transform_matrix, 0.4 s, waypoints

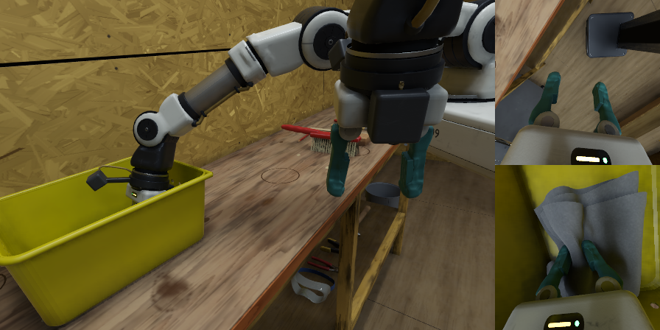R 677 -153 33, 29 24 -93, 64 -77 0, 13. L 378 85 211, -5 -17 -98, -95 30 0, 50. Camera 518 316 331, -9 -93 -37, -99 13 -7
right matrix: 0.713 0.638 0.291 0.677 0.592 -0.770 0.237 -0.153 0.376 0.003 -0.927 0.033; gripper: 0.013
left matrix: -0.300 -0.952 -0.055 0.378 -0.937 0.305 -0.169 0.085 0.177 0.001 -0.984 0.211; gripper: 0.050

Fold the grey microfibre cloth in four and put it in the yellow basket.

right matrix: 0.713 0.638 0.292 0.678 0.592 -0.770 0.237 -0.154 0.376 0.004 -0.927 0.031; gripper: 0.009
left matrix: -0.300 -0.952 -0.055 0.379 -0.937 0.305 -0.168 0.085 0.177 0.001 -0.984 0.210
